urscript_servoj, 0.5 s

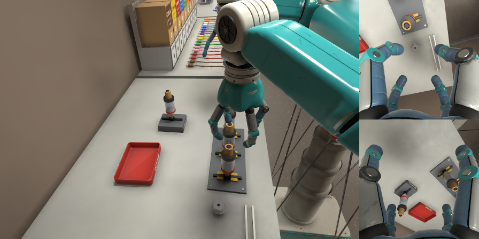R joints 93 29 -50 91 96 -114 -7, 416 -49 257, 0 0 -100, 0 100 0, 126, tips 0 -73 123, 72 0 123, 0 72 123, -72 0 123. L joints 80 81 -51 112 -71 105 -101, 391 336 248, -1 0 -100, -90 -43 1, 65, tips 0 39 123, 39 0 123, 0 -39 123, -39 0 123. Torso joints 455. Base. Camera 425 689 564, 19 -76 -63, -98 -16 -10
servoj([1.6255, 0.5046, -0.8681, 1.5849, 1.6779, -1.9829, -0.1236]) # right
rq_move(0) # right
set_thumb([0.000, -0.073, 0.123]) # right
set_index([0.072, 0.000, 0.123]) # right
set_middle([0.000, 0.072, 0.123]) # right
set_ring([-0.072, 0.000, 0.123]) # right
servoj([1.4004, 1.4217, -0.8945, 1.9558, -1.2397, 1.8379, -1.7707]) # left
rq_move(123) # left
set_thumb([0.000, 0.039, 0.123]) # left
set_index([0.039, 0.000, 0.123]) # left
set_middle([0.000, -0.039, 0.123]) # left
set_ring([-0.039, 0.000, 0.123]) # left
set_torso([0.455])
set_base([0.000, 0.000, 0.0000])

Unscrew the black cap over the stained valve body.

servoj([1.6250, 0.5045, -0.8683, 1.5858, 1.6775, -1.9823, -0.1231]) # right
servoj([1.3844, 1.3330, -0.8900, 1.9663, -1.2812, 1.8229, -2.0557]) # left
rq_move(122) # left
set_base([0.000, 0.000, -0.0003])
